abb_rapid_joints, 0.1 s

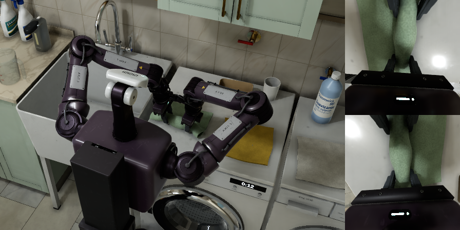R joints 119 30 -118 113 -60 10 85, 470 -73 25, 18 13 -98, 98 -5 17, 37. L joints 121 23 -119 109 -56 13 83, 476 35 27, 17 -14 -98, -98 4 -17, 35. Torso joints 616. Base. Camera -737 -508 1361, 65 28 -70, 41 -91 1
T_ROB_R: MoveAbsJ [119.4,29.8,-117.6,112.8,-59.9,9.5,84.7], vmax, fine, tool0;
T_ROB_R: g_MoveTo 37.0;
T_ROB_L: MoveAbsJ [120.9,23.1,-119.4,109.0,-55.8,12.5,82.9], vmax, fine, tool0;
T_ROB_L: g_MoveTo 35.3;
Set_torso [615.9];
Set_base [0.0,0.0,0.0];

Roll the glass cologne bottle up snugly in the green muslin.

T_ROB_R: MoveAbsJ [119.5,29.9,-117.6,112.8,-60.0,9.6,84.7], vmax, fine, tool0;
T_ROB_R: g_MoveTo 30.2;
T_ROB_L: MoveAbsJ [121.3,22.9,-119.8,109.1,-55.4,12.8,83.0], vmax, fine, tool0;
T_ROB_L: g_MoveTo 28.6;
Set_base [-0.1,0.2,0.0];
